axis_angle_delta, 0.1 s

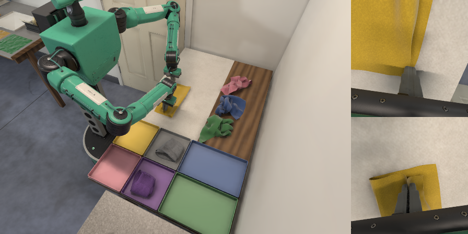R 482 38 25, -14 0 -99, -99 0 14, 2. L 424 282 14, 5 0 -100, -100 0 -5, 0. Base. Camera 894 -695 1013, -26 56 -79, 91 42 0

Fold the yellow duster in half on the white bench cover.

right position: 0.2 0.0 -0.7; rotation: 0.00 -1.00 0.00 4.9; gripper: 0.2
left position: -0.1 0.0 -0.2; rotation: -0.12 0.99 -0.10 0.2; gripper: 0.7
base: 0.0 0.0 0.0
